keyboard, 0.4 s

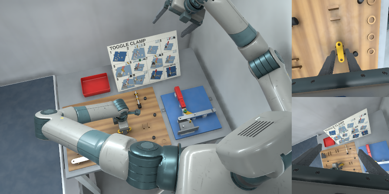R 92 735 777, -39 87 29, 88 45 -14, 128. L -135 1262 530, 0 100 0, 26 0 -97, 36. Camera 1292, -1 86 51, 100 1 0

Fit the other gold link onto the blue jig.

L> x36
